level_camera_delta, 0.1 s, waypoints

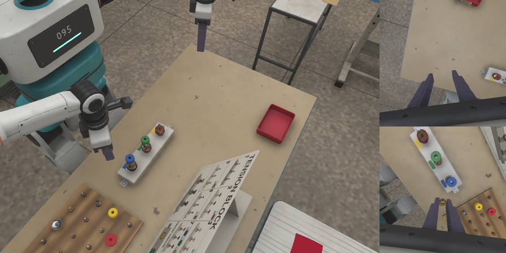R -215 796 443, 0 100 0, 31 0 -95, 18. L 64 696 828, 0 100 0, -11 0 -99, 50. Base. Camera 915, 3 83 56, 100 -3 0

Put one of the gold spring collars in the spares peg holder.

R485503485500500500496 L500500500500502500500 B499500500
